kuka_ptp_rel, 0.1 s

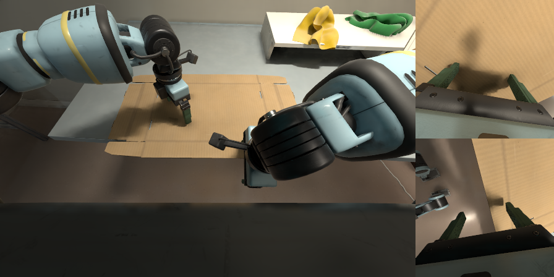R joints 131 30 -99 142 75 -88 26, 350 -99 26, 26 0 -97, 96 -4 26, 90. L joints 125 26 -94 94 -89 85 -167, 539 98 15, 1 -1 -100, -82 -58 0, 110. Torso joints 305. Base. Head 0 60. Camera 211 0 388, 50 0 -87, 0 -100 0

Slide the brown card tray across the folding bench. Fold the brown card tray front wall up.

L: PTP_REL {A1 0.00, A2 0.25, A3 0.01, A4 0.82, A5 -0.07, A6 0.00, A7 0.57}
L: GRIP(110.0)
